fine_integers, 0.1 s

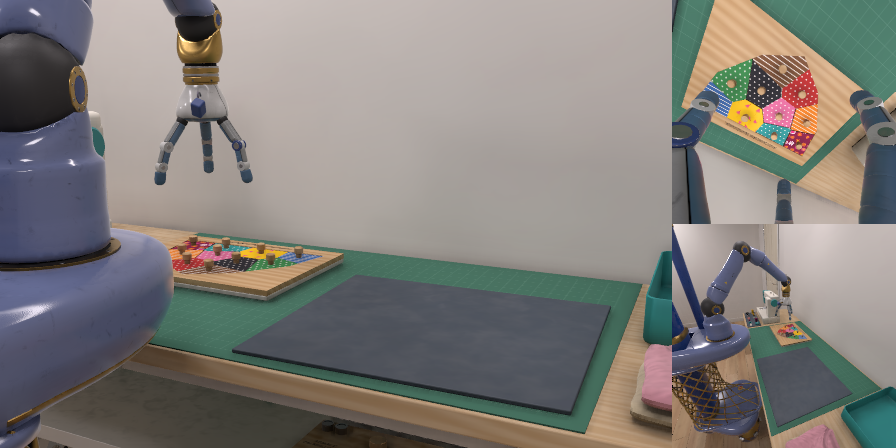R 539 145 176, 1 0 -100, -5 100 0, 142, tips 0 -81 146, 71 41 146, -70 40 146. Base. Camera -479 -627 346, 87 45 -20, 46 -89 -1
53850,14541,17575,-838,31281,41,14210,0,-8057,14641,7062,4065,14620,-7006,4046,14629,0,0,0

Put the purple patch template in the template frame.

52124,12425,18351,939,31356,-31,14210,0,-8173,14663,7143,4095,14623,-7065,4088,14630,0,1,0
